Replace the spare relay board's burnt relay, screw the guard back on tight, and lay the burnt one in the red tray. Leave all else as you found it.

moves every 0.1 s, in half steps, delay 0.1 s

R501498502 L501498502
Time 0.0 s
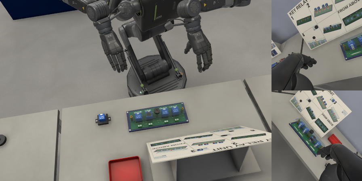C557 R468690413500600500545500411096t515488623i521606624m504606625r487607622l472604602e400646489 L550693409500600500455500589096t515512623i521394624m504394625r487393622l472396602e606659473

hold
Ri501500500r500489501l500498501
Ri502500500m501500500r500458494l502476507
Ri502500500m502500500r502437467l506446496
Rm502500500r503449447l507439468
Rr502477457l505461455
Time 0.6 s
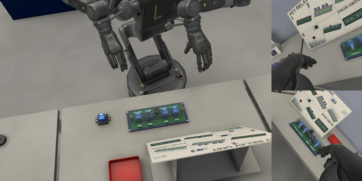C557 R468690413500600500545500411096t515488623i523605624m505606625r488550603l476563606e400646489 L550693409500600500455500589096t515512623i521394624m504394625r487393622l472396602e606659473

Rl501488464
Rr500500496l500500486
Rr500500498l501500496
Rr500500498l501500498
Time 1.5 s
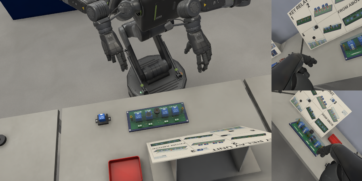C557 R468690413500600500545500411096t515488623i523606624m506606625r490540568l479538561e400646489 L550693409500600500455500589096t515512623i523394624m505394625r488449603l476437606e606659473

Ll502511463
Ll500500484
Lr500499495l501500495
Ll500500498 B504500495
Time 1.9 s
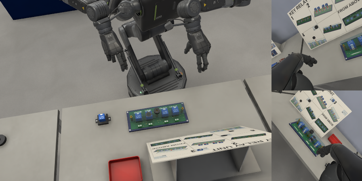C557 R468690413500600500545500411096t515488623i523606624m506606625r490540566l479539560e400646489 L550693409500600500455500589096t515512623i523394624m506394625r490461570l479461561e606659473

B515499481
B530498464
B542497449
Rr500501500 B549496440
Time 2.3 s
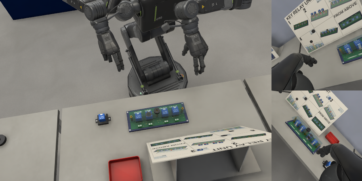C557 R463689412500600499540499408096t515488623i523606624m506606625r490540566l479539560e400646489 L545692403500600499460501592096t515512623i523394624m506394625r490460566l479461560e605659462

B553496436
B550496439
B542496448
B531497462
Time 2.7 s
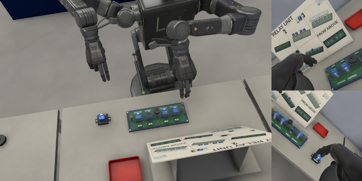C557 R450690400500600500522500403096t515488623i523606624m506606625r490540566l479539560e402646491 L529693376500600500478500598096t515512623i523394624m506394625r490460566l479461560e598659426

B516499479
hold
hold
hold
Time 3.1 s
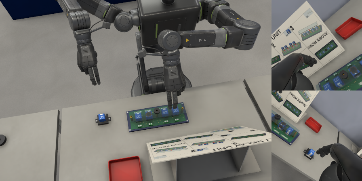C557 R444690398500600500515500401096t515488623i523606624m506606625r490540566l479539560e403646492 L520693368500600500485500599096t515512623i523394624m506394625r490460566l479461560e593658412

hold
hold
hold
hold
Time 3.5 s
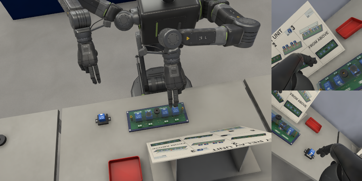C557 R444690398500600500515500401096t515488623i523606624m506606625r490540566l479539560e403646491 L521693368500600500485500599096t515512623i523394624m506394625r490460566l479461560e593659412

hold
hold
hold
hold
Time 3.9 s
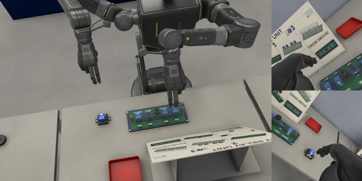C557 R444690398500600500515500401096t515488623i523606624m506606625r490540566l479539560e403646491 L521693368500600500485500599096t515512623i523394624m506394625r490460566l479461560e593659412

R500498500
R496498500499502498500
R491500501498504497500e490520504
R487502499498504494500e485530502
R482504497499504491500e482538502
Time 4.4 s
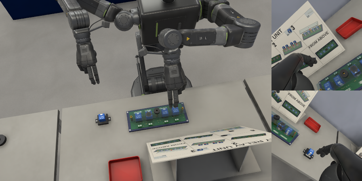C557 R442690398502600499513499401096t515488623i523606624m506606625r490540566l479539560e402648492 L521693368500600500485500599096t515512623i523394624m506394625r490460566l479461560e593659412

R478506495498506489500e479544501
R476510492497508488500e476552499
R476514489497506488500e475558495
R480520487500504488500e475564487
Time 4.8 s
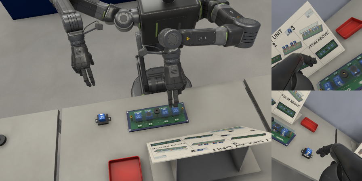C557 R438692396511599497509496400096t515488623i523606624m506606625r490540566l479539560e398657492 L521693368500600500485500599096t515512623i523394624m506394625r490460566l479461560e593659412

R485522484500504488500e477566479
R490524478500504488500e478566474
R495524474501502490500e480564465
R502526470502498492500e484560456
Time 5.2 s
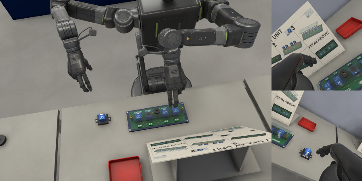C557 R435697392520598497506495400096t515488623i523606624m506606625r490540566l479539560e393670488 L521693368500600500485500599096t515512623i523394624m506394625r490460566l479461560e593659412

R509524466501496494500e487556449
R517522463502496496500e491548442
R520516461502494499500e495538439
R525514461502494503500e497530436
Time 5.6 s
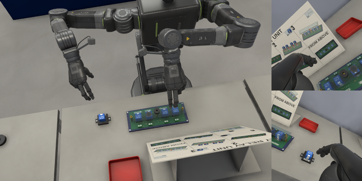C557 R437702385524597499509497400096t515488623i523606624m506606625r490540566l479539560e390682477 L521693368500600500485500599096t515512623i523394624m506394625r490460566l479461560e593659412

R526506462501494509500e500516436
R524502463502494511500e503504441
R523498466500494512500e505496445
R520494468499496513500
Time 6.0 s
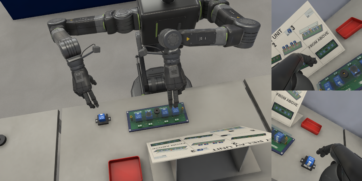C557 R441704376519598501513499401096t515488623i523606624m506606625r490540566l479539560e391685464 L521693368500600500485500599096t515512623i523394624m506394625r490460566l479461560e593659412

R518488472500498514500
R513486475500498514500e508484457
R510486479498498515500e508484464
R506486484497500514500
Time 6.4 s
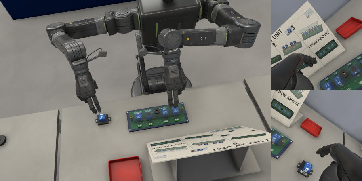C557 R444702370509600502515500401096t515488623i523606624m506606625r490540566l479539560e392683453 L521693368500600500485500599096t515512623i523394624m506394625r490460566l479461560e593659412

R506488487498500511500
R505488490498500508500
R503490493499500506500
R502492499
